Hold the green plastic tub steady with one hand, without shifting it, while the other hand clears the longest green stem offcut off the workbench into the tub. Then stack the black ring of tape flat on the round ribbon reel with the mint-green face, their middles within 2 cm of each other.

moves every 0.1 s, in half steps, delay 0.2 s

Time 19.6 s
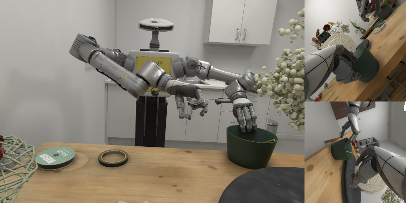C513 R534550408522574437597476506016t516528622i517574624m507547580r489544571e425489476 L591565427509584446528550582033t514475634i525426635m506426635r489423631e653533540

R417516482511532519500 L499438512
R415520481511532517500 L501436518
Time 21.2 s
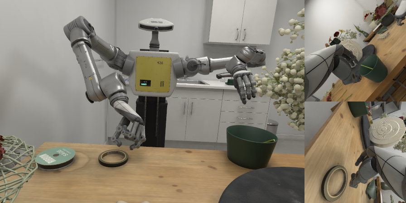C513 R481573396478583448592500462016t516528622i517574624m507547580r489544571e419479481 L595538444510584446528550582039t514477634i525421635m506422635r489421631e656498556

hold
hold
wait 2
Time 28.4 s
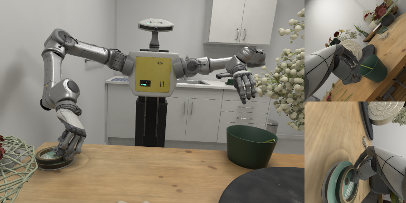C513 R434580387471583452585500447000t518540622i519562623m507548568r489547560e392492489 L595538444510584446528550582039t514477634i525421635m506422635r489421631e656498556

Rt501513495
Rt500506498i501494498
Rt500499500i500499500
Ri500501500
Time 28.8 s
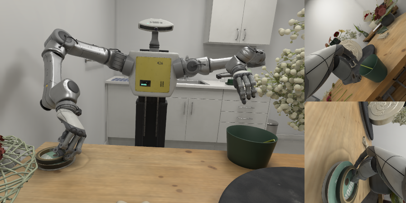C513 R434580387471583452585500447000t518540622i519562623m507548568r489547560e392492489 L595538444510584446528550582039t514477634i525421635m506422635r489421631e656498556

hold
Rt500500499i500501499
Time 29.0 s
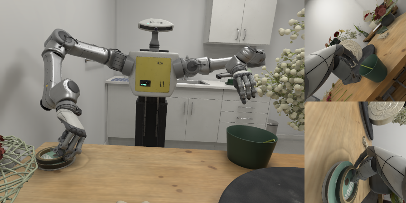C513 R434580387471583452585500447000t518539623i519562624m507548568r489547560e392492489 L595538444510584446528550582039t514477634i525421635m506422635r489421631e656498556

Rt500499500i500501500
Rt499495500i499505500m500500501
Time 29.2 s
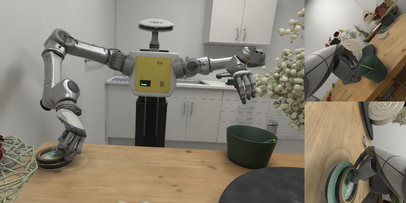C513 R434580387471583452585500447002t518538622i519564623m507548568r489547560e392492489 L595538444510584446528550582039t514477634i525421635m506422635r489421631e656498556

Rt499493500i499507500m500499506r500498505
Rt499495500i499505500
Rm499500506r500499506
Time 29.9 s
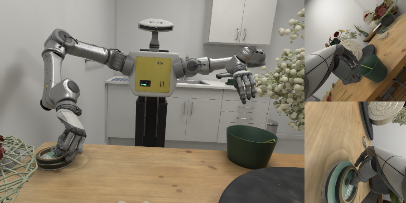C513 R434580387471583452585500447010t517532622i518570624m506547578r489544569e392492489 L595538444510584446528550582039t514477634i525421635m506422635r489421631e656498556

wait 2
R498482504t499497500i499503500
R498464504t499493500i499506500
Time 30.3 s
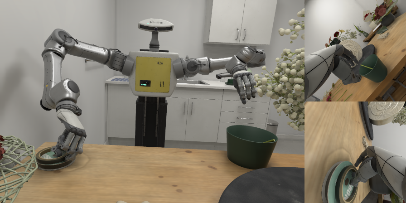C513 R434580387471583452585500447010t517532622i518570624m507547579r489543571e392492489 L595538444510584446528550582039t514477634i525421635m506422635r489421631e656498556

R500444504t498490500i498509500
R500430508i499508500
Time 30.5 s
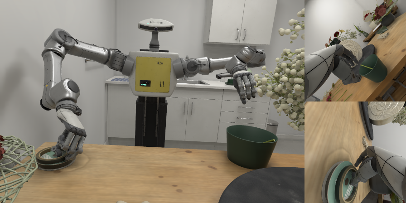C513 R434578387471582452585500447012t516531623i518571624m507547580r489543571e393489490 L595538444510584446528550582039t514477634i525421635m506422635r489421631e656498556

R501412516
R501404526
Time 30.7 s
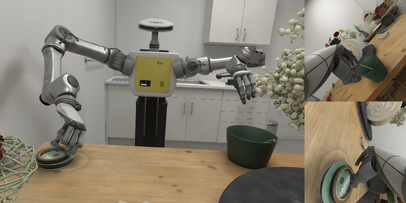C513 R434573387471582452585499447019t516526623i517576624m507547580r489543571e393487491 L595538444510584446528550582039t514477634i525421635m506422635r489421631e656498556

R499408528
R499420526
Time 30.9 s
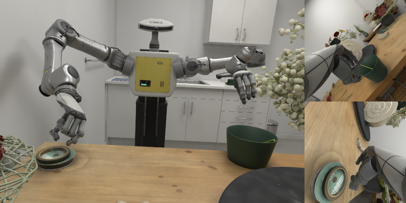C513 R434565389471582451585499448025t515522623i517580624m507547580r489543571e393479493 L595538444510584446528550582039t514477634i525421635m506422635r489421631e656498557

R499438520
R499458516
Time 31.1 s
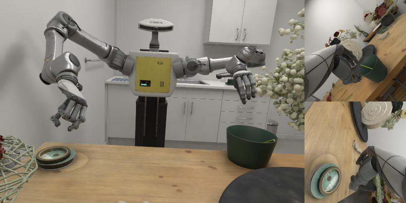C513 R435555391471582451585499448026t515521623i517581624m507547580r489543571e394471497 L595538445510584446528550582039t514477634i525421635m506422635r489421631e656498556

R499478510
R498492504
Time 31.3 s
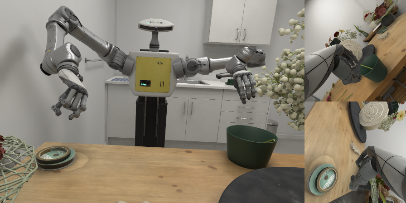C513 R435548394471582451585499447026t515521623i517581624m507547580r489543571e394465500 L595538445510584446528550582039t514477634i525421635m506422635r489421631e656498556

hold
hold
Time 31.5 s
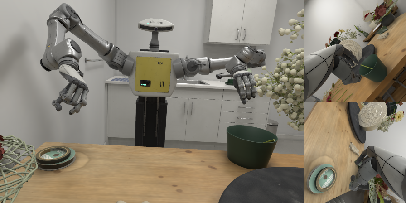C513 R435545395471582452585499447026t515521623i517581624m507547580r489543571e395463501 L595538444510584446528550582039t514477634i525421635m506422635r489421631e656498556

hold
hold
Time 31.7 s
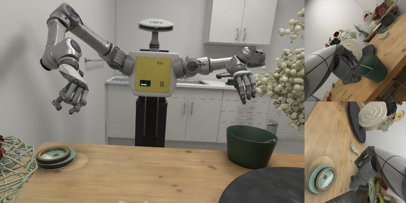C513 R435545394471583452585500447026t515521623i517581624m507547580r489543571e395463501 L595538444510584446528550582039t514477634i525421635m506422635r489421631e656498556

hold
hold
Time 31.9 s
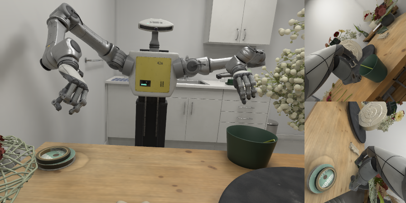C513 R435545394471583452585500447026t515521623i517581624m507547580r489543571e395462501 L595538444510584446528550582039t514477634i525421635m506422635r489421631e656498556

hold
hold
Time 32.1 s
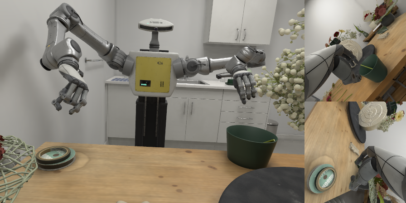C513 R435545394471583452585500447026t515521623i517581624m507547580r489543571e395462501 L595538444510584446528550582039t514477634i525421635m506422635r489421631e656498556

hold
hold
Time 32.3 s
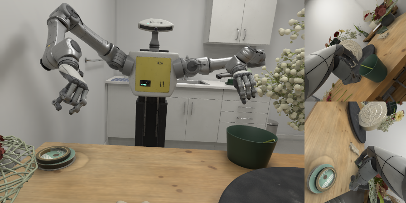C513 R435545394471583452585500447026t515521623i517581624m507547580r489543571e395462501 L595538444510584446528550582039t514477634i525421635m506422635r489421631e656498556

hold
hold
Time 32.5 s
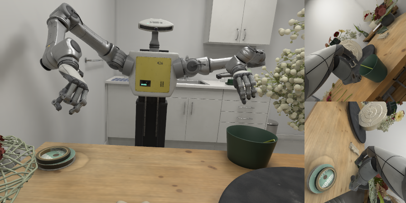C513 R435545394471583452585500447026t515521623i517581624m507547580r489543571e395462501 L595538444510584446528550582039t514477634i525421635m506422635r489421631e656498556

done
